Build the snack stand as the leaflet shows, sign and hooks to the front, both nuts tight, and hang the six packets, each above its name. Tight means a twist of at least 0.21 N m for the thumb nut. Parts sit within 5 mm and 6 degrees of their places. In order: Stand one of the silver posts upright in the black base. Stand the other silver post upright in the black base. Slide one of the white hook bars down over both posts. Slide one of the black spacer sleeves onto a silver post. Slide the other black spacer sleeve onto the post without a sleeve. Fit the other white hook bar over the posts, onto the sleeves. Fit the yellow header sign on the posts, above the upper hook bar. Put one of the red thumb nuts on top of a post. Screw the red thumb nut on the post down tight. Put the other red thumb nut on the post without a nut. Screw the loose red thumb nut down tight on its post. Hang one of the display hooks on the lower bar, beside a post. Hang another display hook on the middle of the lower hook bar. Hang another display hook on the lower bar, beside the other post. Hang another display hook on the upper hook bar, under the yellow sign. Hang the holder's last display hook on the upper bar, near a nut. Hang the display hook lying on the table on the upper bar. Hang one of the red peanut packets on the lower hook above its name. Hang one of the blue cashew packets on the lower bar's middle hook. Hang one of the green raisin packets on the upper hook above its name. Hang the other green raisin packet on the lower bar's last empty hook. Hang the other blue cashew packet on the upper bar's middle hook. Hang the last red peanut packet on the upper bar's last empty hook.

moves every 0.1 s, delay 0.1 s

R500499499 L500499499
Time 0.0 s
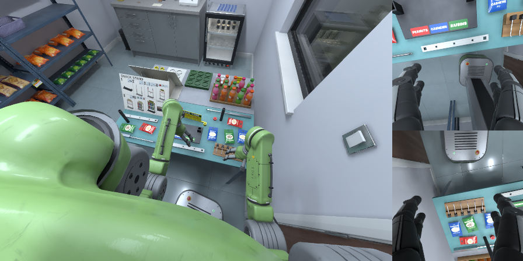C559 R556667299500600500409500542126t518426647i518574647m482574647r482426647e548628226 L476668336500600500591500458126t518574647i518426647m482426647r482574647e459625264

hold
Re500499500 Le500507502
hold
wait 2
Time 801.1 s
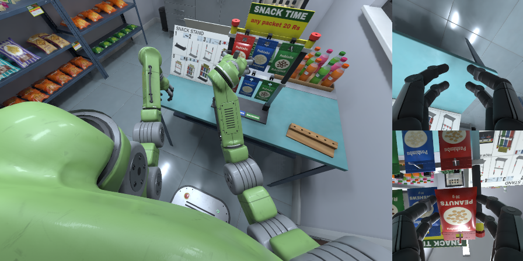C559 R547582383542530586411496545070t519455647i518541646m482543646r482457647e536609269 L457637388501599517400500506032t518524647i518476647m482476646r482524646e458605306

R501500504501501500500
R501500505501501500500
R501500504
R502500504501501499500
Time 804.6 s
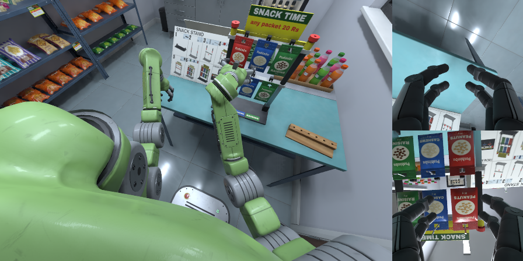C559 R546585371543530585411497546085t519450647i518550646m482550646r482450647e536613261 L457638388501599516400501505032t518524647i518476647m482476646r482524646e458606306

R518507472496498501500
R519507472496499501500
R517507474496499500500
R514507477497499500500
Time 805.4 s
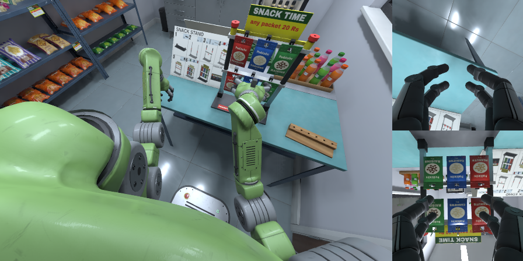C559 R557591353539538584409500542085t519449647i518550646m482550646r482450647e543620245 L457638389501599517400500505032t518524647i518476647m482476646r482524646e458606306

R500500499
hold
hold
hold
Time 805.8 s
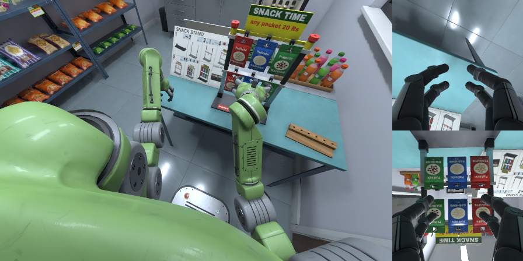C559 R557591353539538584409500542085t519450647i518550646m482550646r482450647e543620245 L457638389501599517400500505032t518524647i518476647m482476646r482524646e458606306

hold
hold
hold
hold
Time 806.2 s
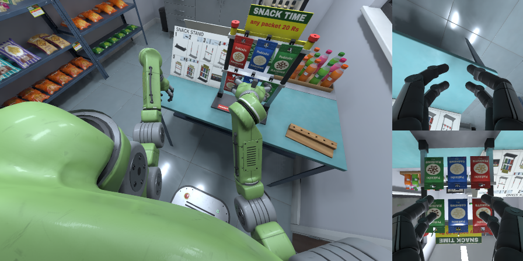C559 R557591353539538584409500542085t519450647i518550646m482550646r482450647e543620245 L457638389501599517400500505032t518524647i518476647m482476646r482524646e458606306

hold
hold
hold
hold
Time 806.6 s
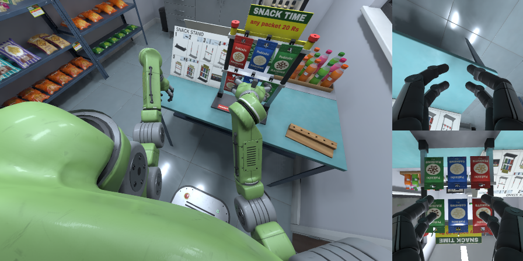C559 R557591353539538584409500542085t519450647i518550646m482550646r482450647e543620245 L457638389501599517400500505032t518524647i518476647m482476646r482524646e458606306

hold
hold
hold
hold
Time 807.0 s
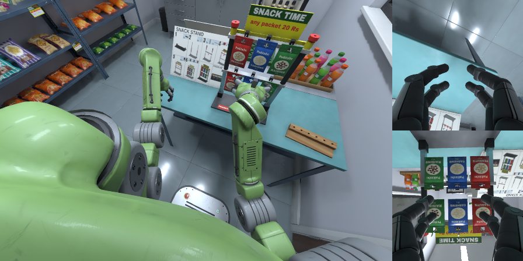C559 R557591353539538584409500542085t519450647i518550646m482550646r482450647e543620245 L457638389501599517400500506032t518524647i518476647m482476646r482524646e458606306

hold
hold
hold
hold
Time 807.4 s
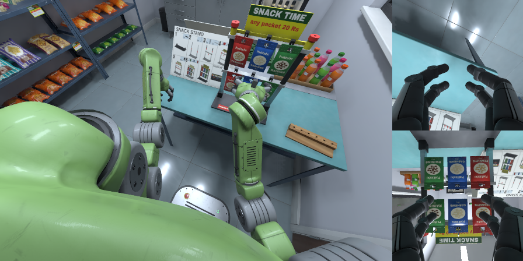C559 R557591353539538584409500542085t519450647i518550646m482550646r482450647e543620245 L457638389501599517400500505032t518524647i518476647m482476646r482524646e458606306

hold
hold
hold
hold
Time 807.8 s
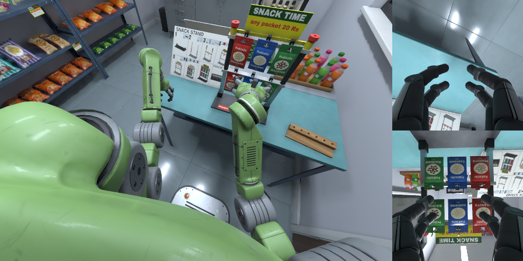C559 R557591353539538584409500542085t519450647i518550646m482550646r482450647e543620245 L457638389501599517400500505032t518524647i518476647m482476646r482524646e458606306

hold
hold
hold
hold
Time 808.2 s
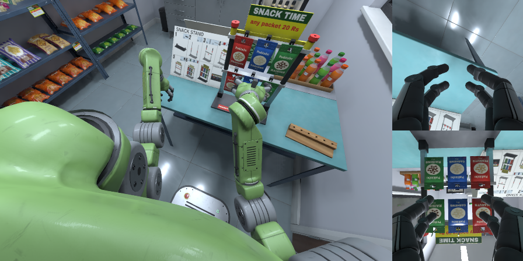C559 R557591353539538584409500542085t519450647i518550647m482550646r482450647e543620245 L457638389501599517400500505032t518524647i518476647m482476646r482524646e458606306

hold
hold
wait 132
R499497502t500506500i500496500m500496500r500504500
R497493507t500511500i500490500m500490500r500509500
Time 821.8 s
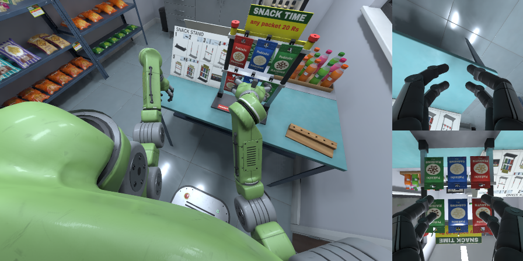C559 R557591353539538584409500542085t519450647i518550647m482550646r482450647e543620245 L457638389501599517400500505032t518524647i518476647m482476646r482524646e458606306

R494488511t500512500i500488500m500488500r500512500
R491484514501500500500i500488500m500488500r500512500
R490483515t500505500i500488500m500488500r500512500
R490483514501501500500t500508500i500488500m500488500r500512500
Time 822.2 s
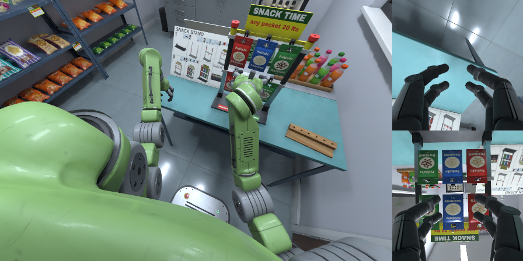C559 R554586359539537584409500542059t519462647i518538647m482537646r482462647e542616251 L457638389501599517400500505032t518524647i518476647m482476646r482524646e458606306

R491483515t500512500i500488500m500488500r500512500
R491483516501500499500t500511500i500495500m500495500r500505500
R491484516t500506500i500495500m500496500r500505500
R491484516501500500500t500503499i500496499m500496499r500505499
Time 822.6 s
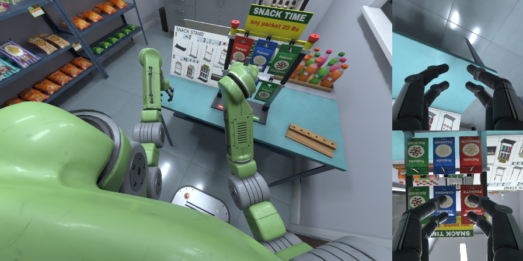C559 R550579366540536584410501543036t519474647i518526647m482526646r482473647e539611259 L457638388501599517400500505032t518524647i518476647m482476646r482524646e458606306

R491484516502500500500t500505498i500490498m500490498r500511498
R491484516t500501500i500499500m500499500r500501500
R494487517i500502501
R498489519t500498501
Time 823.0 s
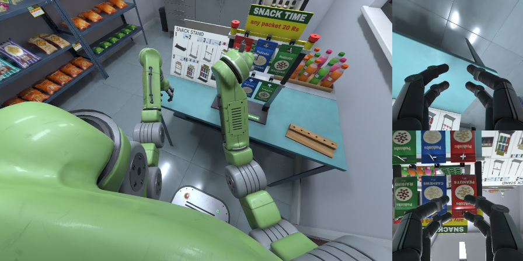C559 R546573374541535584410500543027t519477646i518521646m482521646r482480646e536605266 L457638388501599517400500505032t518524647i518476647m482476646r482524646e458606306

R502493519
R504497517
R504498512r500499500
R503499508
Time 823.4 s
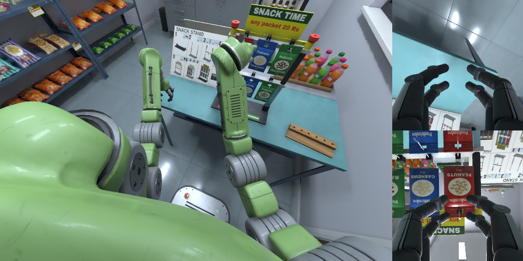C559 R547571382541535584410500543031t519476647i518524647m482523646r482477647e535600272 L457638388501599517400500505032t518524647i518476647m482476646r482524646e458606306

hold
hold
hold
R501499500
R501499502
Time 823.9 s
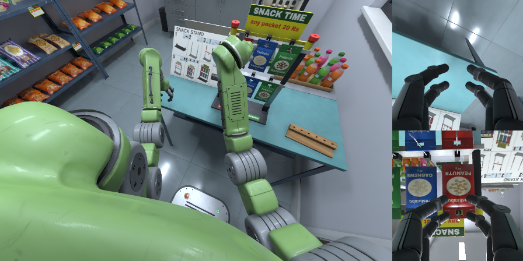C559 R548570384540535584410500543031t519476647i518524647m482523646r482476647e536599274 L457638388501599517400500506032t518524647i518476647m482476646r482524646e458606306

R501499503
R502499504
R502500504
R503499503
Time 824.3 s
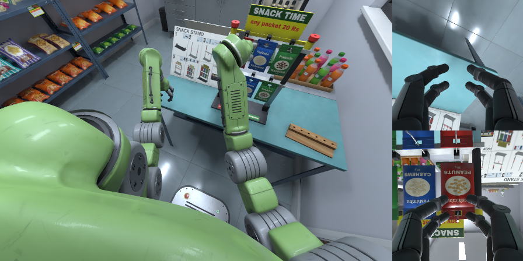C559 R548570386540535584410500543032t519476647i518524647m482523646r482476647e536598275 L457638388501599517400500505032t518524647i518476647m482476646r482524646e458606306

R503499502
R502499502
R501499502
R501499501
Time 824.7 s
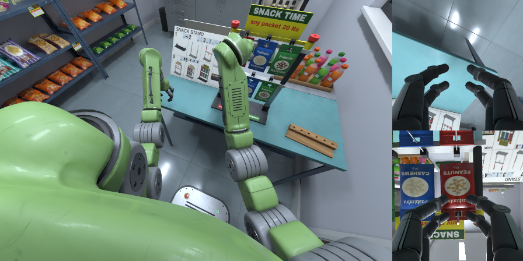C559 R549570388540535584410500543032t519476647i518524647m482523646r482476647e536598276 L457638388501599517400500506032t518524647i518476647m482476646r482524646e458606306

R501499501
hold
hold
hold
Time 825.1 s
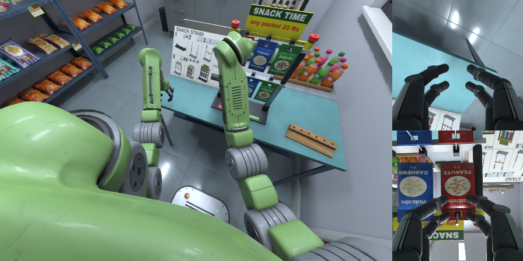C559 R549570389540535584410500543032t519476647i518524647m482523646r482476647e536597276 L457638388501599517400500505032t518524647i518476647m482476646r482524646e458606306

R498499490
R494499481
R491499472
R491499468
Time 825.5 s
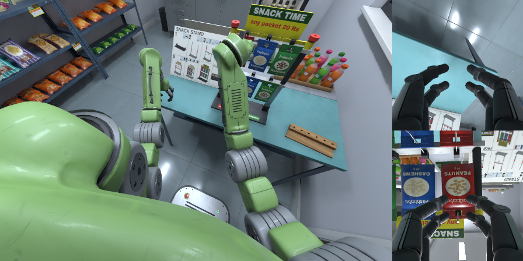C559 R548570385540535585410500543032t519476647i518524647m482523646r482476647e536599274 L457638388501599516400500506032t518524647i518476647m482476646r482524646e458606306

R500504468498500501500
R509508471496500501500
R510507482497500501500
hold
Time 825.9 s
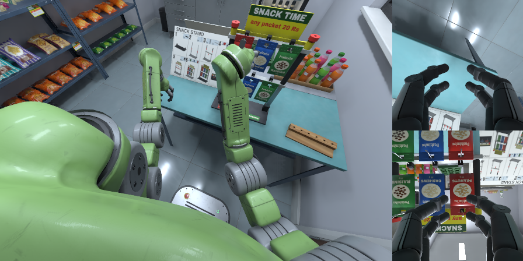C559 R547572373540537584409500542032t519476647i518524647m482523646r482476647e536603267 L457638388501599517400501506032t518524647i518476647m482476646r482524646e458606306

hold
hold
hold
hold
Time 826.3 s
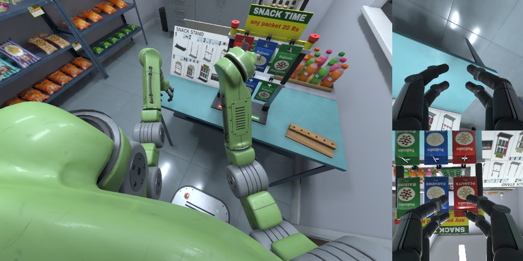C559 R548573371539538584409500542032t519476647i518524647m482523646r482476647e536604266 L457638388501599516400500505032t518524647i518476647m482476646r482524646e458606306

R514505488498500501500t500494500i500506500m500506500r500495500 Lt500506500i500494500m500494500r500506500
R528512479495499502500t500489500i500511500m500512500r500489500 Lt500511500i500489500m500489500r500511500
R533515476494499503500t500484500i500516500m500516500r500484500 Lt500516500i500484500m500484500r500516500
R532514477493499503500t500483500i500518500m500518500r500482500 Lt500517500i500482500m500482500r500518500
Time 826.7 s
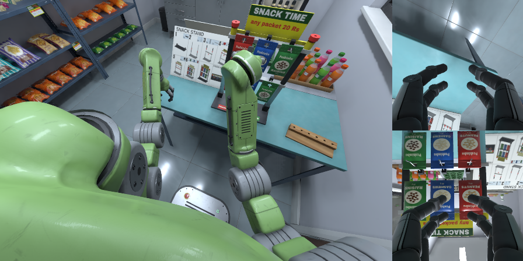C559 R553575367538541583409501542042t519471647i518529647m482529646r482472647e540606263 L457638388501599516400501506042t518529647i518471647m482471647r482529647e458606306

R531515477493499503500t500483500i500519500m500518500r500481500 Lt500517500i500482500m500482500r500519500
R531516477493499503500t500483500i500519500m500518500r500481500 Lt500517500i500482500m500482500r500519500
R531517478493500503500t500488500m500513500 Lt500512500i500487500m500487500
R532516479493499502500m500508500
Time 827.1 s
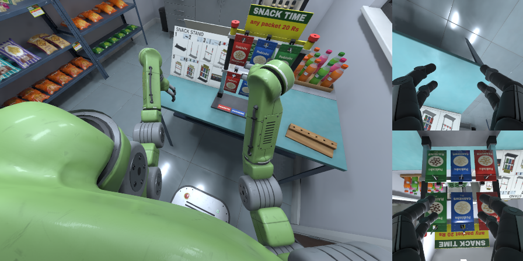C559 R566583358535551579408500540086t519449647i518551647m482550647r482449647e546608256 L457638388501599516400501506085t518551647i518450647m482450647r482551647e458606306

R532516478493499502500
R532515478494500503500
R533516480493500503500
R534515483493500503500e514499497
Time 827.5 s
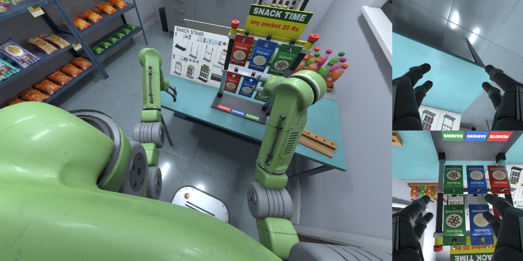C559 R578590348532559574408500539099t519443647i518558647m482558647r482443647e552610250 L457638389501599517400501506099t518557647i518443647m482443647r482557647e457606306

R535516486492501503500e514499500
R535516487492501503500
R535516486492501503500
R535515486492501503500
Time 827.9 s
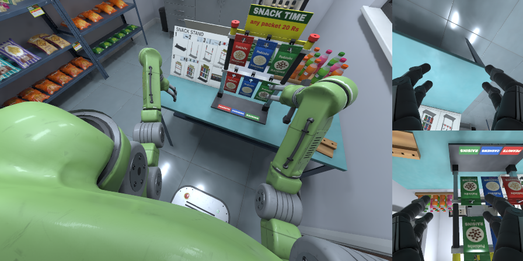C559 R593597342529568567408500539099t519443647i518558647m482558647r482442647e557610248 L457638389501599517400500506099t518557647i518443647m482443647r482557647e457606306

R536515485492501503500
R536516485492501503500
R534516485492501503500
R533516486492501503500
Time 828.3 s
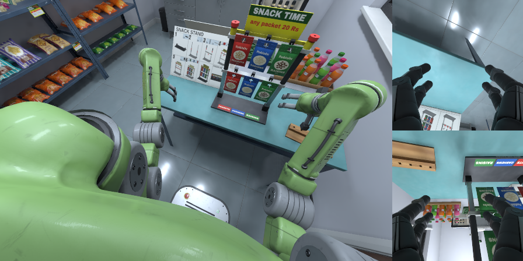C559 R607604336526577559408500540099t519443647i518558647m482558647r482442647e563607248 L457638389501599517400500506099t518557647i518443647m482443647r482557647e457606306

R533516486492501503500
R534516486493501503500
R531515488493501502500
R526513490494501502500
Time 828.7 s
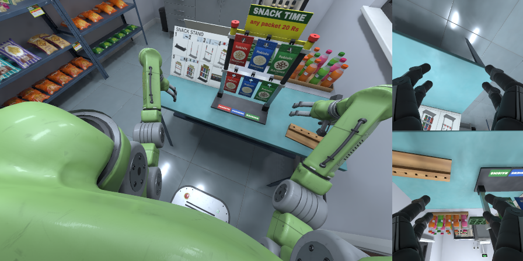C559 R621612329522584549409500541099t519443647i518558647m482558647r482442647e570605249 L457638388501599517400500506099t518557647i518443647m482443647r482557647e457606306

R519509493495501501500
R513505495497501501500
R507502497
hold
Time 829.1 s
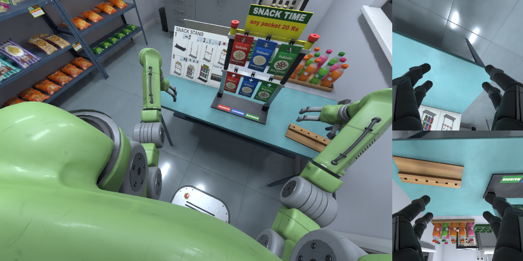C559 R630616326520588543409500542099t519443647i518558647m482558647r482442647e574603250 L457638388501599517400500506099t518557647i518443647m482443647r482557647e457606306

hold
hold
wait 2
R499500499
R498500500
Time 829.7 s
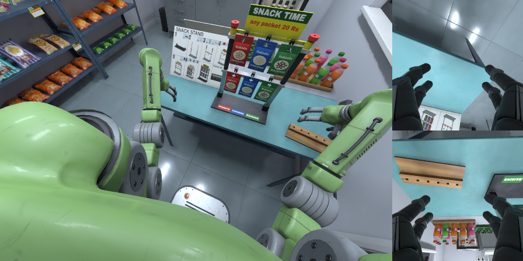C559 R631616326520588543409500542099t519443647i518558647m482558647r482442647e575603250 L457638388501599517400500506099t518557647i518443647m482443647r482557647e457606306

hold
hold
hold
hold
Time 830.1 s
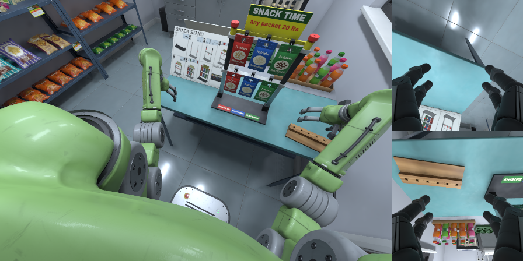C559 R630617326520588543409500542099t519443647i518558647m482558647r482442647e574603250 L457638388501599517400500506099t518557647i518443647m482443647r482557647e457606306

hold
hold
hold
hold
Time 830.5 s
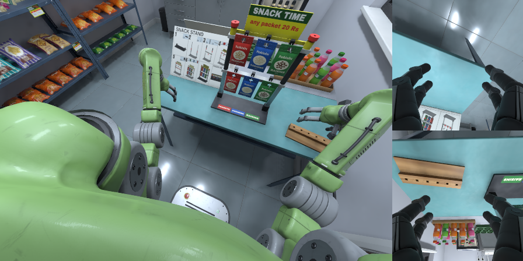C559 R630617326520588543409500542099t519443647i518558647m482558647r482442647e574603250 L457638388501599517400500505099t518557647i518443647m482443647r482557647e457606306

hold
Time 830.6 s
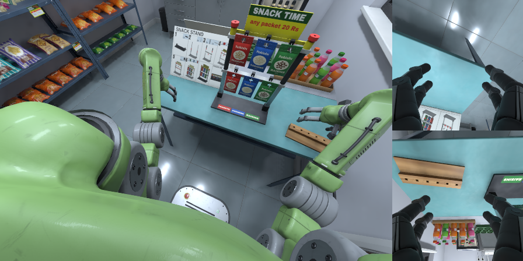C559 R630617326520588543409500542099t519443647i518558647m482558647r482442647e574603250 L457638388501599517400500506099t518557647i518443647m482443647r482557647e457606306

hold
hold
hold
hold
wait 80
done
